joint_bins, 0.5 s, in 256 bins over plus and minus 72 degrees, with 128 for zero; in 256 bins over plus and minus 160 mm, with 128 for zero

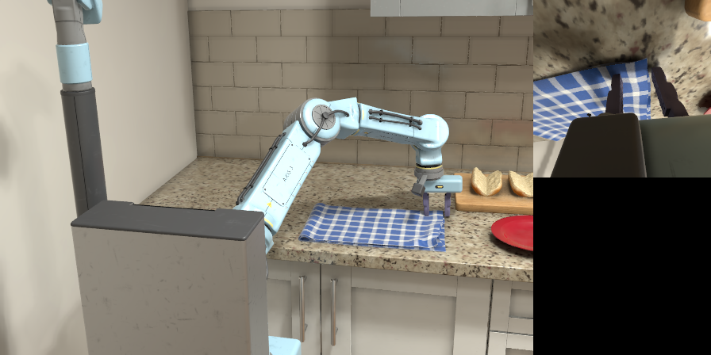R joints 11 54 -43 66 9 84 -75, 608 -334 930, -1 -5 -100, 0 -100 5, 37. Torso joints 460. Base. Camera -974 -385 1541, 91 27 -32, 27 -96 -3

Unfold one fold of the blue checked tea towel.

129 128 129 127 128 130 127 96 128 128 128 128
